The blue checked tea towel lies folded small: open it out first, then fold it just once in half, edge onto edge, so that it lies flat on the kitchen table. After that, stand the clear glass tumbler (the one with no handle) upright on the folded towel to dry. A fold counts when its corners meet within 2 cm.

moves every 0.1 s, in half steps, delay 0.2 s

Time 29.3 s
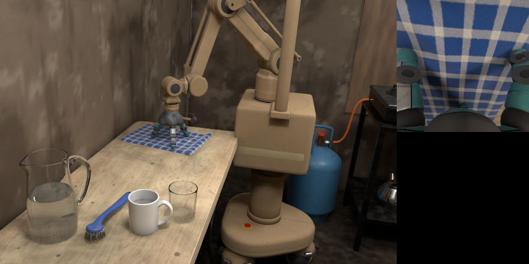C521 R476645612500600500419500441133t500419620i570541619m430541619e524512636

R504502487499532501500
R504502487499532501500i499500501m501499501
R505502486500534500500t500502500
R505502486500534500500
R504502487500532500500
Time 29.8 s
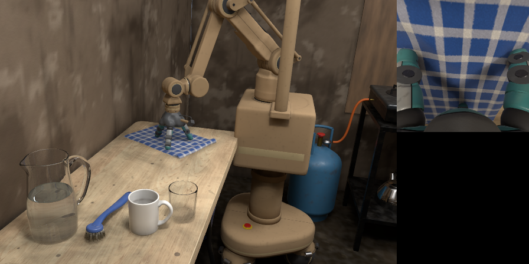C521 R477645609500600500406500467133t500419620i570541619m430540619e525512635

R504502490500532500500m502499501
R504502490500534500500i499499501
R505502489500534500500
R505502489500534500500t500499500
R506502491500532500500
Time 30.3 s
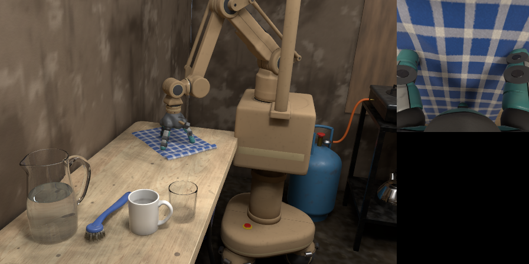C521 R479645606500600500400500495133t500421619i570540620m431540620e526512633

R506502494500532500500i498499500
R508502497500532500500
R511502497499534499500i498499500m501500500
R516502498499534499500i499499500
R521504504501534499500i500500499
